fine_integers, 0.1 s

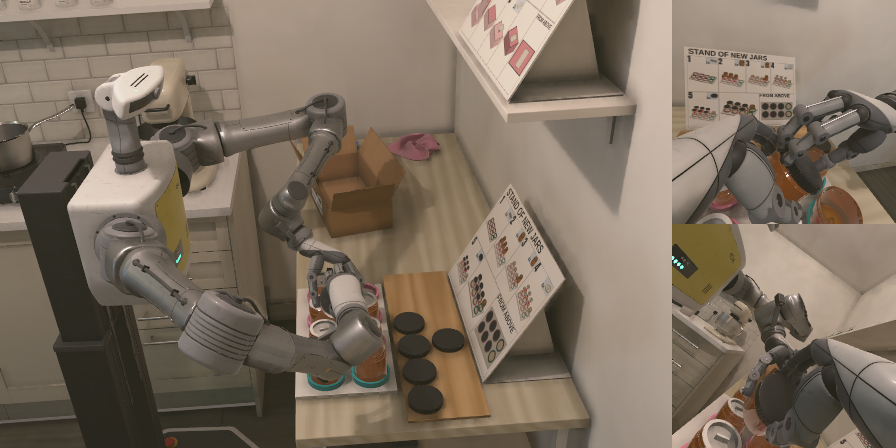R 482 -124 175, -9 71 -70, -11 69 71, 65, tips 12 12 134, 26 93 136, 6 93 136, -11 47 60. L 479 -95 154, 7 -64 -77, -99 -12 1, 66, tips 12 -9 134, 26 -92 136, 7 -92 136, -11 -46 60. Base. Camera 539 -1391 1101, -3 86 -50, 100 1 -5
48174,-12372,17519,2045,-28536,-11960,6531,1222,1175,13391,2621,9312,13557,625,9341,13579,-1065,4680,6032,47864,-9511,15354,19360,-17109,6973,6638,1184,-932,13374,2590,-9185,13554,686,-9196,13640,-1088,-4645,6023,0,0,0

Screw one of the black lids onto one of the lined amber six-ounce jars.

48196,-12491,17517,2399,-28593,-11977,5015,1726,4900,12592,2291,7013,13258,661,7286,13112,-1063,4608,6066,47750,-8612,16465,19463,-17103,7125,6432,1228,-1098,13367,2565,-9001,13545,586,-9196,13641,-1089,-4649,6131,-7,8,-1
